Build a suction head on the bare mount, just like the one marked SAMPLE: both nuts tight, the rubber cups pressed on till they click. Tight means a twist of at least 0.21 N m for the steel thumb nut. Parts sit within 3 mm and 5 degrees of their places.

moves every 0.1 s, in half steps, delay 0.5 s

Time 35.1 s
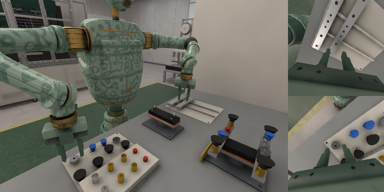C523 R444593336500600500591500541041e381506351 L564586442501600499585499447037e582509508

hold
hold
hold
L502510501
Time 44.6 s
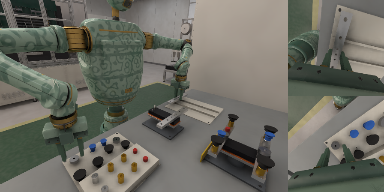C523 R444593336500600500591500541041e381506351 L559589459501600500572499431026e580510524

L439470420
L439474420
L437476419
L438482417
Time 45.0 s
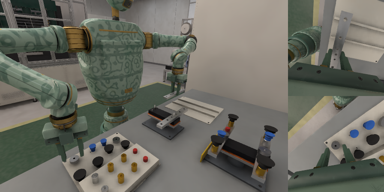C523 R444593336500600500591500541041e381506351 L547576441502600501572499431026e582503504

L438484417
L438490417
L439496420
L448508431
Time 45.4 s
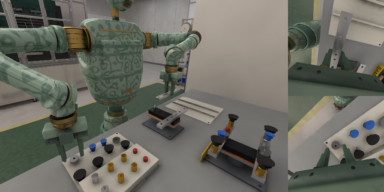C523 R444593336500600500591500541041e381506351 L533571423501600501572500431026e578498481

L463514449
L481512474496500501500
L496504492
hold
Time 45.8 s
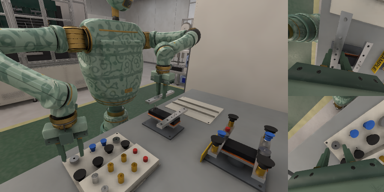C523 R444593336500600500591500541041e381506351 L520570406501600501572500431026e567497460

hold
L499506502
L501512503503498499500
L501514503
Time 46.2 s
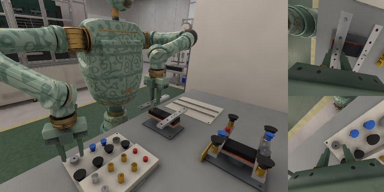C523 R444593336500600500591500541041e381506351 L516572400501600499572499431026e562500454

L499514502500500500500
L499516502
L499520502
L500524500
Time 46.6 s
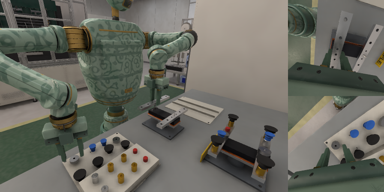C523 R444593336500600500591500541041e381506351 L516574400501600500573499431026e562500454

L500524500
L500516500
L499508502
hold
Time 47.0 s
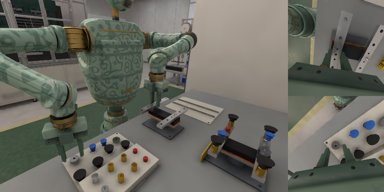C523 R444593336500600500591500541041e381506351 L516578401501600500573499431026e562503453

hold
L499502502500500500511
hold
hold
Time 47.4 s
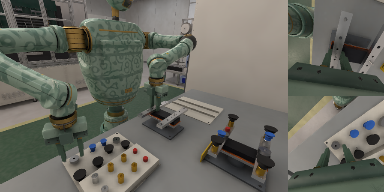C523 R444593336500600500591500541041e381506351 L516582400501600500573499431026e562506453

hold
R499502504 L506488506
R498508506500502500500 L517464519
R497512508 L534454537
R498512506 L550462558
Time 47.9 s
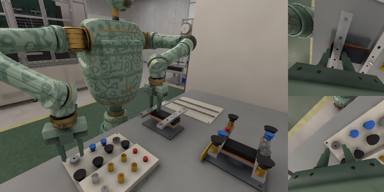C523 R444593336500600500591500541041e381506351 L516582401501600500573499431037e562506453

R499514502 L562474570
R500520500 L567480576
R499518502 L565482575
R499510502 L565482575502500501500
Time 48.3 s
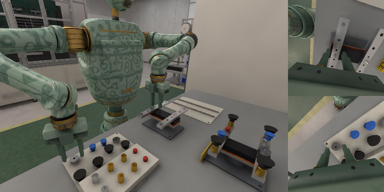C523 R444594337500600500592500540041e382506351 L520576405502600500573499431037e566501458

R500502500500500500476 L567482576e534498603
R500500500 L567482576
L565484575
L565486575
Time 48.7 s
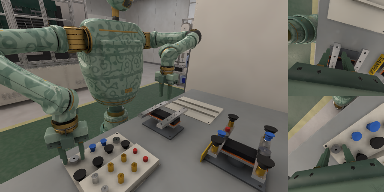C523 R444598337500600500592500540041e383507350 L533571420501600499573499431037e576497476

L567488576
L567488576
R505478504 L561492568
R514442507 L549496555
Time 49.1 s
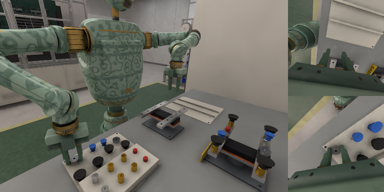C523 R444599337500600501592500540027e383507350 L548567436501600499573499431037e582497499

R533422516 L533500539
R558426529
R578438538 L505500504
R589450544
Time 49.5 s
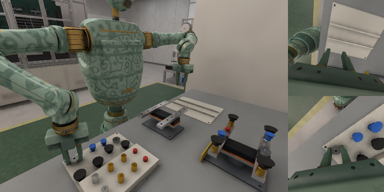C523 R444597337499600500592500540027e383507350 L562565452501600499573499432037e581498522

R594462547e586478466 L500500500
R596470548e597476470
R596474548
R597480549
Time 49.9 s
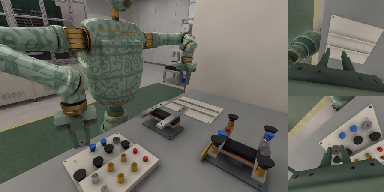C523 R455582343500600500592500540027e388504348 L566565457501600500573499431037e579499528

R597484549
R597488549
R597490551
R599492549
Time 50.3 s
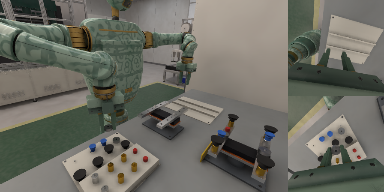C523 R478574354499600500592501540027e409499341 L566565457501600500573499431037e579499528

R599494549
R597496549501500498500
R597498549
R600502547
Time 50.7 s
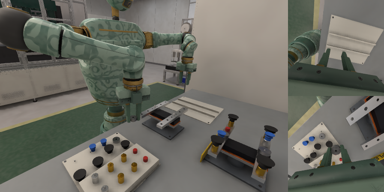C523 R497572364499600500592501540027e432498341 L566565457501600500573499431037e579499528

R591506542
R576508537
R551508524
R522504510
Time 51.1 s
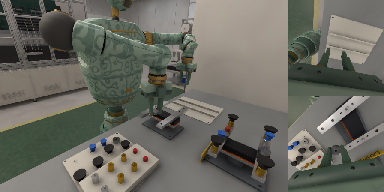C523 R518571375498600500592501540027e455499348 L566565457501600500573499431037e579499528

hold
R499500497501500498500
hold
hold
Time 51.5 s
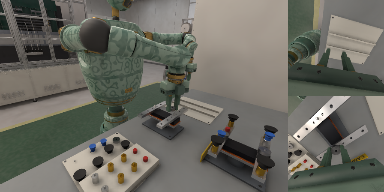C523 R535573383499600500592501540027e470501358 L566565457501600500573499431037e579499528

R500500494
R500502489
R498504493
R499504497
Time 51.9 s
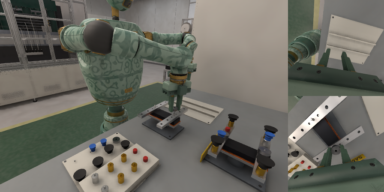C523 R535573383500600501592500540027e470502358 L566565457501600500573499431037e579499528

R500506500
R500510500
R497514501
R497514501
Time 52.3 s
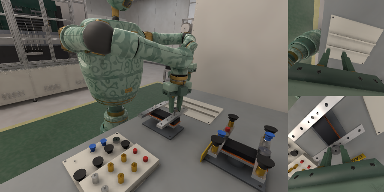C523 R535574381500600501592500540027e470502357 L566565457501600500573499431037e579499528

R500512500
R500508500500508500500
R500504500500544500500
R500502500500584500500
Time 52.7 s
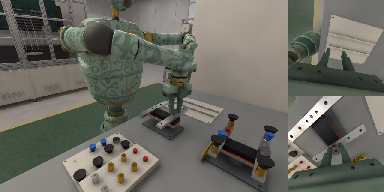C523 R535577381499600501592500540027e470503358 L566565457501600500573499431037e579499528

R500502500500604500500
R500502500500608500500
R500502500500608500500
R500502500502608501500
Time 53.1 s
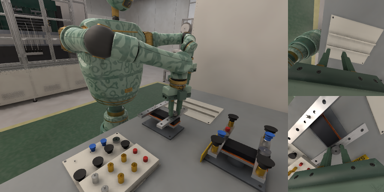C523 R535578381499600500598501519027e470505358 L566565457501600500573499431037e579499528

R500502500503610499500
R500502500502610501500e494528498
R500502500502608501500
R500502500502608501500
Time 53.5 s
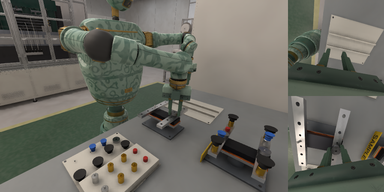C523 R535578381499600500587500451027e470508357 L566565457501600500573499431037e579499528

R500502500502608501500
R500502500503608499500
R500502500503610499500
R500502500502610501500
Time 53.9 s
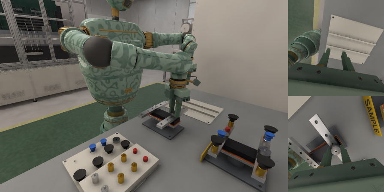C523 R535578381499600500524500403027e469513357 L566565457501600500573499431037e579499528

R500502500502608501500
R500502500503608499500e496532505
R500502500502608501500
R501502498502608501500
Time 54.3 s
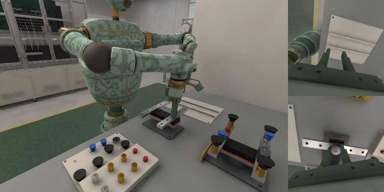C523 R535578381500600500447500415027e468517357 L566565457501600500573499431037e579499528

R501502498503608499500
R501502498503610499500e497508501
R500502500502610501500
R500502500500602500500e501498498
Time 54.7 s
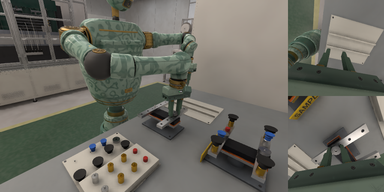C523 R535578382499600500402499480027e468522358 L566565457501600500573499431037e579499528

R500500500500564500500
hold
hold
hold
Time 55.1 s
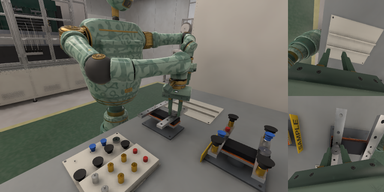C523 R535578382500600500424500565027e467525359 L566565457501600500573499431037e579499528

R500502500500502500512
hold
hold
R498498499
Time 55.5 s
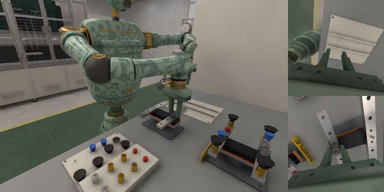C523 R535578381500600500437500577027e467524359 L566565457501600500573499431037e579499528

R498498499500472500500
R500498500500424500500
R500498500500392500500
R497500501500384500500
R497498501500382500500
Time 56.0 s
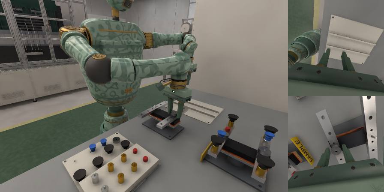C523 R535578381500600500437500578039e467525359 L566565457501600500573499431037e579499528

R500498500501380498500
R500498500499380497500
R500500500498382499500
R499498502500382500500
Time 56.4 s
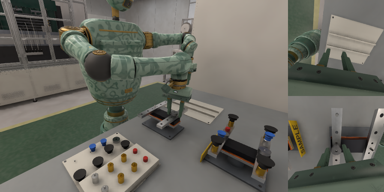C523 R535578381499600500402499519039e468520358 L566565457501600500573499431037e579499528

R499498502500382500500
R498498499498382499500
R498498499498382499500
R500500500500380500500
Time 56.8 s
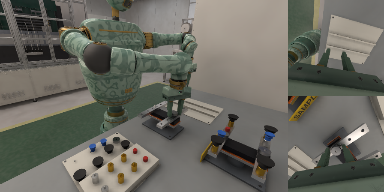C523 R535578381500600500417500444039e469514357 L566565457501600500573499431037e579499528

R500500500500380500500
R500498500500382500500
R499498502500382500500
R499498502500382500500
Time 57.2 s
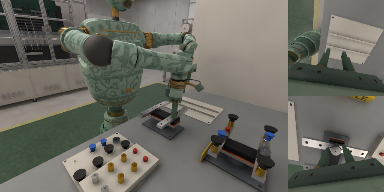C523 R535578381499600500492500400039e470508357 L566565457501600500573499431037e579499528

R497500501500382500500
R498500499500382500500e498494499
R498498499500380500500
R500498500500394500500
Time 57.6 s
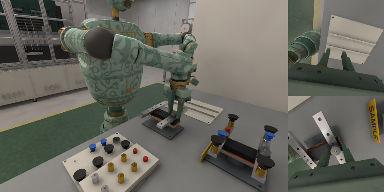C523 R535578381499600500573500431039e471504358 L566565457501600500573499431037e579499528

R500498500500418500500
R500500500500448500478
hold
R498500499500496500500
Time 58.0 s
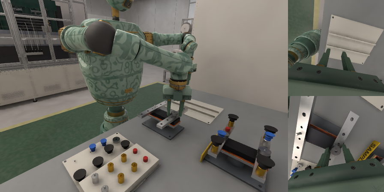C523 R535578381499600500599501514039e471502358 L566565457501600500573499431037e579499528

hold
R498500499500526500500
R499500502500570500500
R499500502500602500500
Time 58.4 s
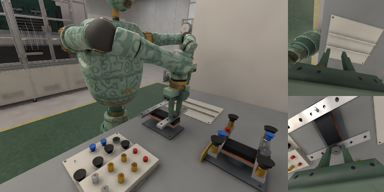C523 R535578381499600501578500563027e471500359 L566565457501600500573499431037e579499528

R499500502500612500500
R499498502500614500500
R499498502500614500500
R500498500502614501500
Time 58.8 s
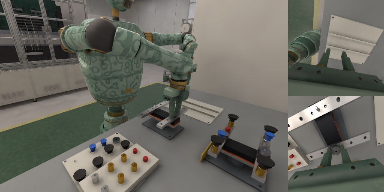C523 R535578381499600500586500551027e471501359 L566565457501600500573499431037e579499528

R500498500503612499500
R500498500500612500500
R502498501502614501500e496524499
R502498501503614499500
